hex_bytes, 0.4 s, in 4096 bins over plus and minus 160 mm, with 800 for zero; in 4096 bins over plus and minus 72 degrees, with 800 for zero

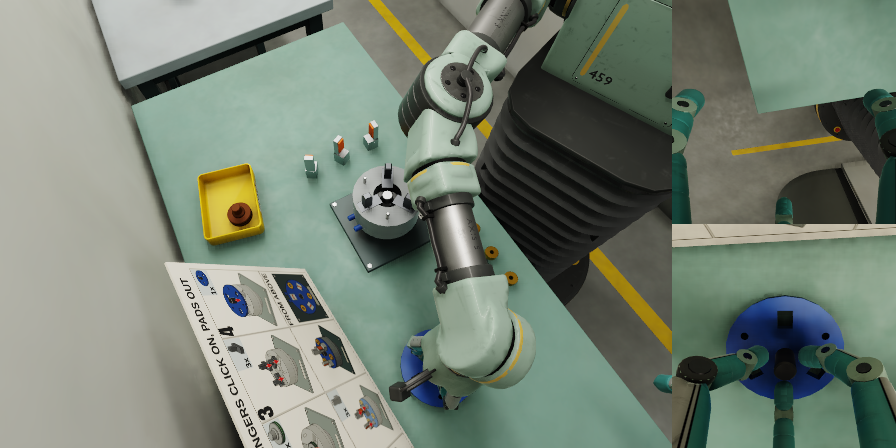R 124 656 66, 0 100 0, 2 0 100, 32, tips 0 -24 146, 20 12 146, -21 12 146. L 387 472 -29, 0 100 0, -73 0 69, 142, tips 0 82 147, 71 -41 147, -71 -41 147. Base. Camera 689, -6 90 43, 100 6 0

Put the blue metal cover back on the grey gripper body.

7F77FF805800800800CE98008318037D67E47FF8277E5801800800800800800800000800800800800800800800800800800800800
